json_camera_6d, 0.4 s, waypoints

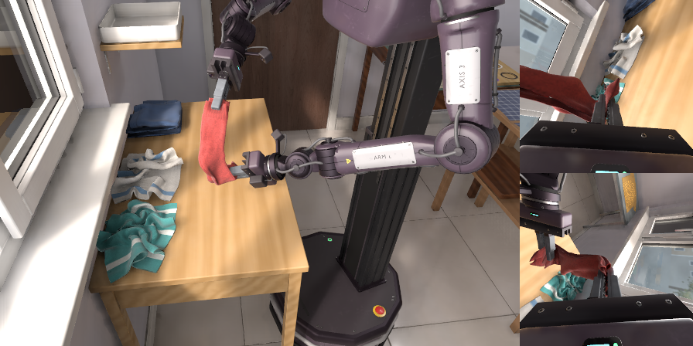R -99 -157 902, -23 93 -28, -14 -32 -94, 4. L -85 3 1021, -89 13 43, 44 42 79, 4. Base. Camera 1577, 0 -77 -64
{"right": {"position": [-0.099, -0.157, 0.902], "rotation": [0.963, 0.172, -0.206, -0.144, -0.316, -0.938], "gripper": 0.004}, "left": {"position": [-0.085, 0.003, 1.021], "rotation": [0.079, -0.897, 0.434, 0.443, 0.422, 0.791], "gripper": 0.004}, "base": [0.000, 0.000, 0.000]}

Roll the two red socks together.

{"right": {"position": [-0.095, -0.151, 0.902], "rotation": [0.963, 0.170, -0.207, -0.145, -0.319, -0.937], "gripper": 0.000}, "left": {"position": [-0.086, 0.001, 1.019], "rotation": [-0.040, -0.983, 0.178, 0.430, 0.143, 0.891], "gripper": 0.000}, "base": [0.000, 0.000, 0.000]}
